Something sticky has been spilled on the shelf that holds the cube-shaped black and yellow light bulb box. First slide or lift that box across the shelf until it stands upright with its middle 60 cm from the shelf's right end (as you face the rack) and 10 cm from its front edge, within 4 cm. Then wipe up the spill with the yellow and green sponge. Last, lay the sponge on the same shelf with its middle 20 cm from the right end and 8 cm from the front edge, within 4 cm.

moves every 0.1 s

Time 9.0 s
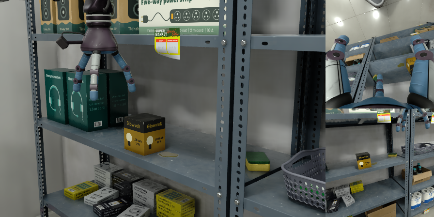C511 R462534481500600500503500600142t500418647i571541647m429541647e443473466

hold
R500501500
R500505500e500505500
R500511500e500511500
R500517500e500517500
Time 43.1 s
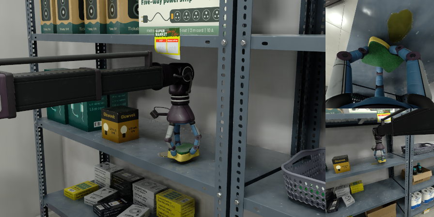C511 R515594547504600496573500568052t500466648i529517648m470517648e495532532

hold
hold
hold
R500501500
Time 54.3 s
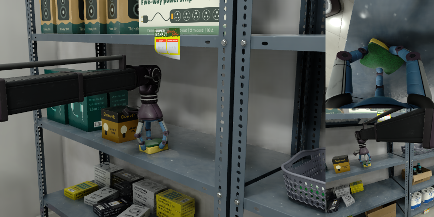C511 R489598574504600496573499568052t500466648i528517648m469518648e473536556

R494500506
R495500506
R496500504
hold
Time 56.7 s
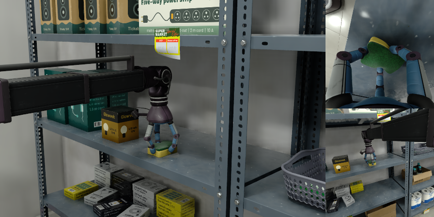C511 R498598564504600497573500568052t500466648i529516648m470518647e480536547

R509500491
R508500491
R508500491
R508500491
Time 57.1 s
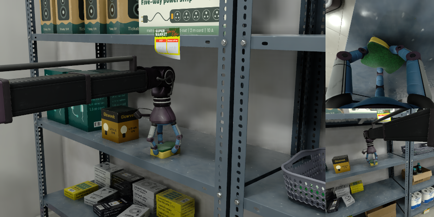C511 R501598561504600497573499568052t500466648i529516648m470518647e483536545

R509500491
R509500491
R509500491
R509500491
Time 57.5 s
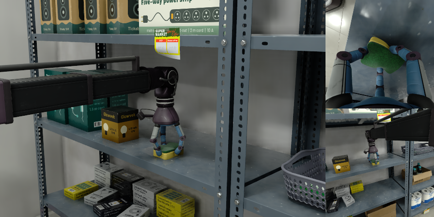C511 R504598558504600497573499568052t500466648i529516648m470518647e485536542

R509500491
R509500491
R508500492
R508500492
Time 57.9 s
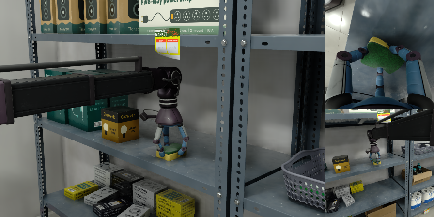C511 R506598556504600497573499568052t500466648i529516648m470518647e487536540

R508500491
R509500490
R509500490
R509500491
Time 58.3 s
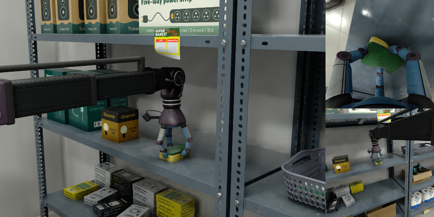C511 R509598553504600497573499568052t500466648i529516648m470518647e489536537

R508500491
R508500491
R508500491
R509500491
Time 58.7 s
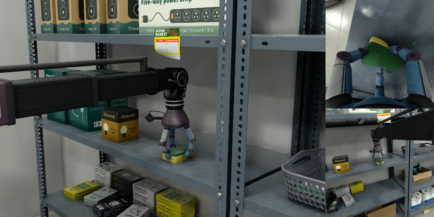C511 R511598550504600497573499568052t500466648i529516648m470518647e491536534

R509500491
R509500491
R509500492
R508500492
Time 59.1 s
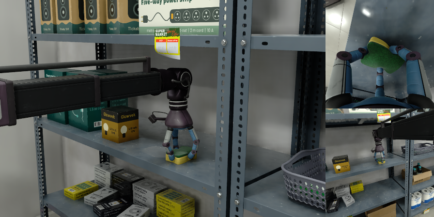C511 R514598547504600497573499568052t500466648i529516648m470518647e494536532

R507500493
R506500494
hold
R503500497
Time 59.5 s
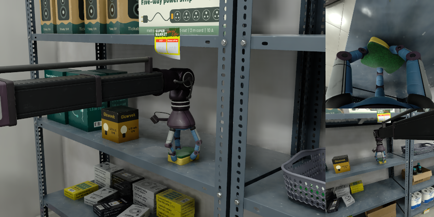C511 R516598546504600497573499568052t500466648i529516648m470518647e495536530

hold
hold
hold
R500500500
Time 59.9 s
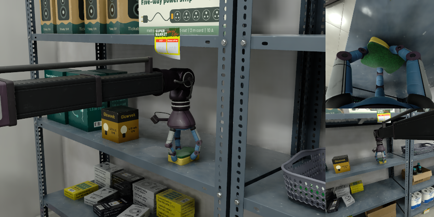C511 R516598545504600497573499568052t500466648i529516648m470518647e496536530

R498500500
R496500501
R494500502
R491500503
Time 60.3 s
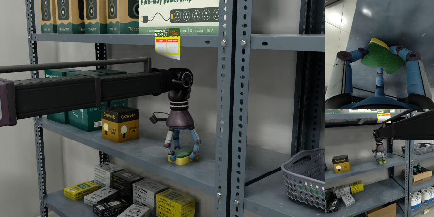C511 R514598546504600497573499568052t500466648i529517648m470518648e494536530

R489500503
R487500504t500505499i493495498m507495499
R487500505
R487500507m508495498
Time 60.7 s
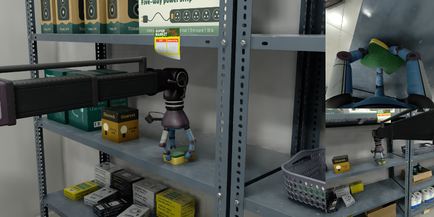C511 R510598547504600497573499568052t500467647i528517648m469518648e491536531

R487500507
R488500508m508495498
R489500508
R489500510
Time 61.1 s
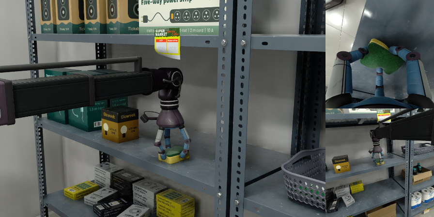C511 R507598550504600496573499568051t500467648i528517648m469517648e487536533

R489500510
R489500511
R490500510
R490500510i495496499
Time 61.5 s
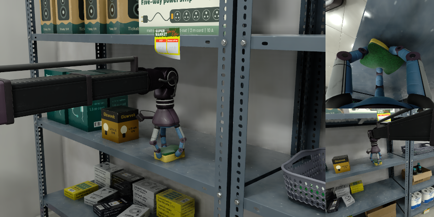C511 R503598553504600496573499568051t500467648i528517648m469517648e484536536

R490500510t500504499
R490500511
R490500512
R490500512t500505499
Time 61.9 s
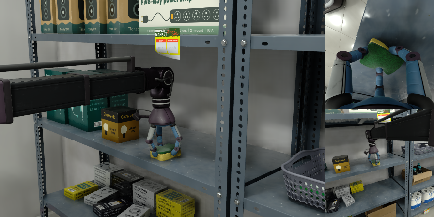C511 R500598556504600496573499568052t500466648i528517648m469517648e481536539

R491500511i493496498m509496498
R491500511t500506499i493495498
R491500511
R490500512
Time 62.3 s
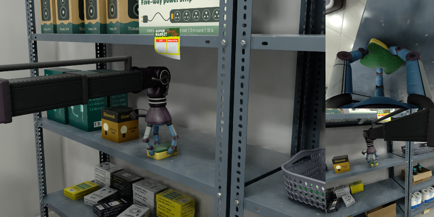C511 R497598560504600496573499568051t500467648i527516648m469517648e479536543

R490500512i494496498
R491500512t500505499m508496499
R491500511t500504499i495496499
R491500510
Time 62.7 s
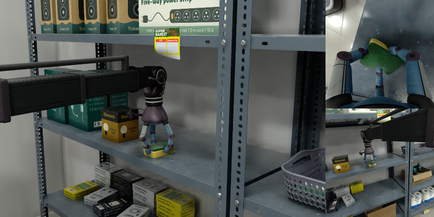C511 R494598563504600496573499568051t500467648i527516648m469517648e476536546

R490500510
R490500511m508496498
R489500511
R490500511i495497498
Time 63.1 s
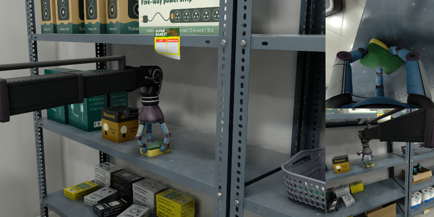C511 R490598567504600496573499568051t500466648i528517648m469517648e473536549

R490500511
R491500511
R490500511
R490500511t500505499i494496499m509496498
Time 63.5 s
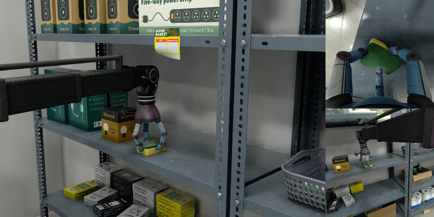C511 R487598570504600496573499568051t500466648i528517647m469517648e471536552

R490500511t500506499i493495499m510495498
R491500512t500506498i493495498
R493500512m509495498
R495500513t500505499i494496498m508496498
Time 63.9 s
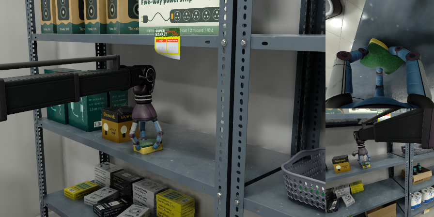C511 R484598574504600496573499568050t500467647i527516647m469517648e468536555

R498500513
R502500513i495497499
R505500512t500505499
R508500511i496497499
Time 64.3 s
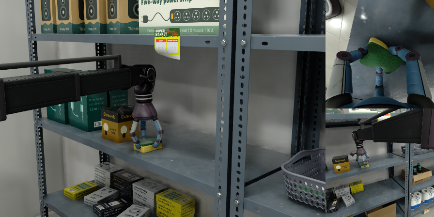C511 R485598578504600496573500568050t500466648i527516648m470516648e469536559

R509500511t500505499m507497499
R509500510
R508500508
R506500506
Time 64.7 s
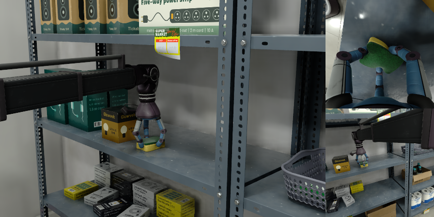C511 R488598581504600496573500568051t500466648i528515648m470516648e471536562

R505500505
hold
hold
hold
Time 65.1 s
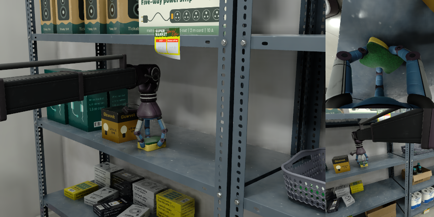C511 R489598581504600496573500568051t500466648i528515648m470516648e472536563

hold
R501500501
hold
hold
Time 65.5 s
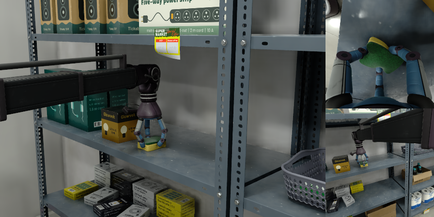C511 R489598581504600496573500568051t500466648i528515648m470516648e472536563

hold
R502500500
R503500498
R505500496
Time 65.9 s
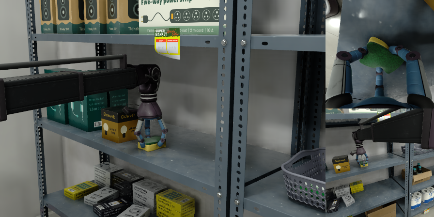C511 R489598581504600496573500568051t500466648i529516648m470516648e473536563

R507500495
R508500493
R510500492
R510500490
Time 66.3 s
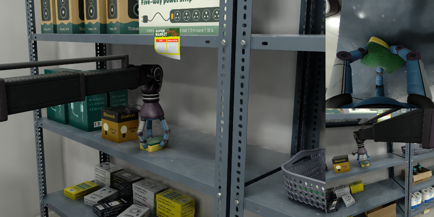C511 R491598579504600497573500568051t500466648i529516648m471517648e474536561

R510500489
R510500489
R510500489
R510500490
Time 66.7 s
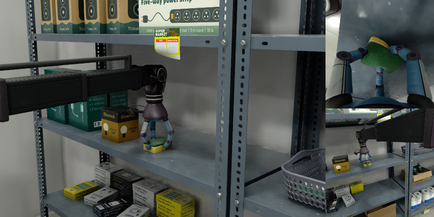C511 R494598575504600497573500568051t500466648i529516648m471517648e477536558

R511500490
R511500489
R511500489
R510500489
